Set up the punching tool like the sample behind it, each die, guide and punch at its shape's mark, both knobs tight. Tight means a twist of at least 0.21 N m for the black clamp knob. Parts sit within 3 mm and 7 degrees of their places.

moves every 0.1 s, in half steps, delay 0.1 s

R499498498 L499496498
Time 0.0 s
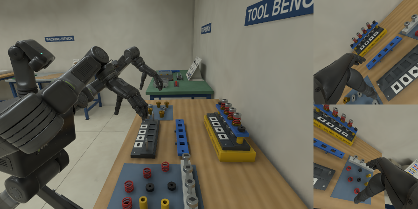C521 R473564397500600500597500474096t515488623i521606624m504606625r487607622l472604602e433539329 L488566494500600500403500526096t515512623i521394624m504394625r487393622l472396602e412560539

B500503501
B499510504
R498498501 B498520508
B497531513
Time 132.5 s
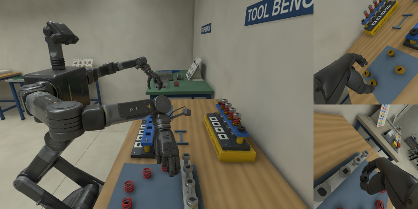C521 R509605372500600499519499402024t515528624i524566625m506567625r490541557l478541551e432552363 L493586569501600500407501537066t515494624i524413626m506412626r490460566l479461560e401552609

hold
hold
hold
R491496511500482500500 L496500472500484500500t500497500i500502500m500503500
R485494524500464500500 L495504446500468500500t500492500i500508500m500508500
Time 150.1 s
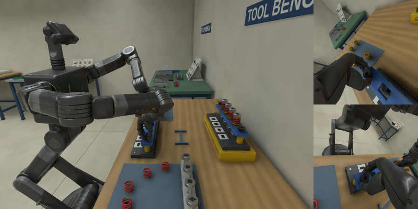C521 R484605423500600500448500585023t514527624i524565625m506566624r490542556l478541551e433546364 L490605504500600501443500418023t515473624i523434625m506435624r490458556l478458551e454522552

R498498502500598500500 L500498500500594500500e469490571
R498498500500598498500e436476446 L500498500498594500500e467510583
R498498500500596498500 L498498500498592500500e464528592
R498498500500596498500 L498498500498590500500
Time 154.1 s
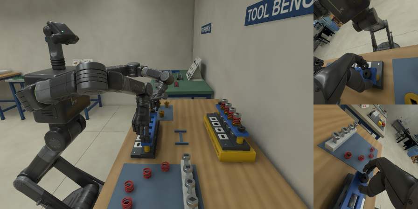C521 R484605424500600500501500400042t515518624i524575625m507575625r490541563l479539559e444528388 L490605505500600500583500555041t515482624i524425625m506425625r490459563l478461559e455549566

R498498498500404500500r500500502 L498496500500408500500r500500502
R498498498500404498500r500500502e462484443 L498496498498408498500r500500502e451490573
R498498500500402498500 L500496498498406498500
R496498499500404500500 L498496498498408498500
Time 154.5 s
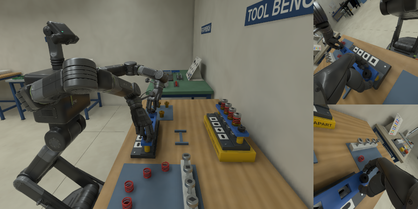C521 R484605424501600499562499421042t515518624i524575625m507575625r490541566l479539560e437524377 L490605505500600500535500594041t515482624i524425625m506425625r490459565l479461560e446547580

R498498498500404500500e446502427 L498498498500408500500e454472549
R498500498502406500500 L498498498500410500500
R498498498502412500500e444524431 L498496498500416498500e468446520
R497498496502422500500 L498496498498422498500
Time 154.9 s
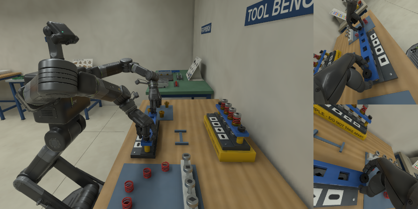C521 R483605424500600500597500476042t515518624i524575625m507575625r490541566l479539560e426526362 L490605504500600500474500596041t515482624i524425625m506425625r490459566l479461560e438540587

R500498498502428500500 L498496498498430500500
R500498498500430500500 L498498500500432502500e496480499
R500500498500430500500 L498500500500434500500e502508500
R498498498500434500500 L498498500500434498500e506526501
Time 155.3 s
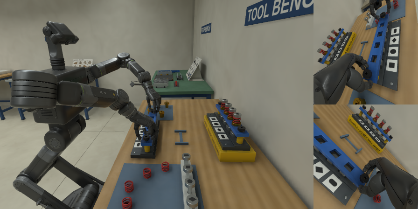C521 R483605424500600500597500526042t515518624i524575625m507575625r490541566l479539560e418529355 L490605504500600500432500573041t515482624i524425625m506425625r490459566l479461560e437535587

R498498500502434500500 L498498500500434498500
R498496500500436500500e492518489 L500496500500436498500
R500498498500436498500 L500496500500438500500
R500500498500434500500 L500498500500436500500
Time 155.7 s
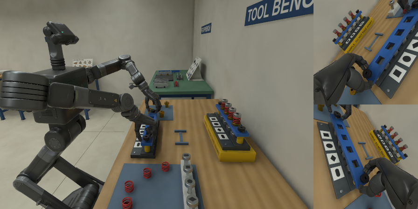C521 R483605423500600500576500565042t515518624i524575625m507575625r490541566l479539560e416531353 L490605504501600500407501538041t515482624i524425625m506425625r490459566l479461560e440537585

R498500498500430500500 L498498498500434500500
R498498500502422500500 L498498498500426500500
R498496500502414500500 L498498500500418500500e546490435
R498498502502408500500 L498498500500412500500
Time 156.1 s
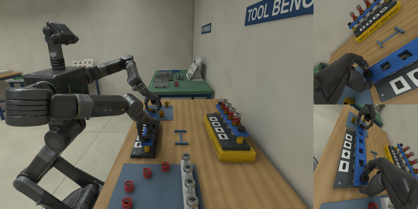C521 R483605423500600500536500593042t515518624i524575625m507575625r490541566l479539560e420541353 L490605504500600500400500490041t515482624i524425625m506425625r490459566l479461560e448537575

R498498502500404498500e556526543 L498498500500410500500e542484420
R496500503500402500500 L498500500500406502500
R498496502500400500500 L498498502502406502500e535500419
R498498502500402500500e562508568 L496498501500408502500e530494425
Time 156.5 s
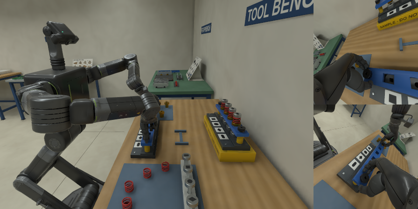C521 R484605422499600501472499596042t515518624i524575625m507575625r490541566l479539560e431546362 L490605504501600500425500434041t515482624i524425625m506425625r490459566l479461560e455536560

R498498502498404498500 L496498501500408502500e520476425
R498498502498404498500 L498498500500408500500e512458424
R496498501498402498500 L498498500502408500500e508460424
R498498500498416500500 L498496500500420500500e505478447
